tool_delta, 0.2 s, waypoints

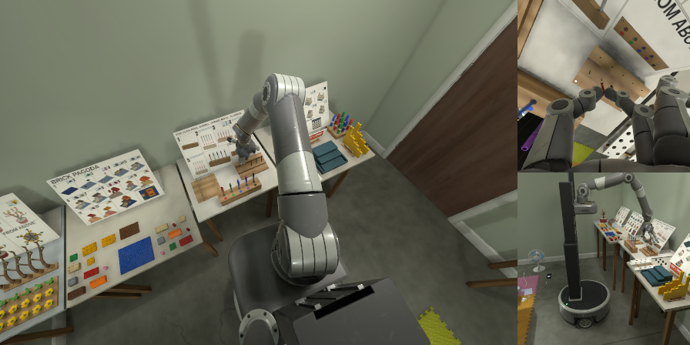R -77 945 683, -3 99 10, 47 -8 88, 0, tips 0 -13 176, 30 102 174, 0 11 178, -30 100 175. Base. Head -20 58. Camera 1841, 0 85 53, 100 0 0

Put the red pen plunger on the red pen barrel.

R500496490t500505498i500506495m500491496r500500500
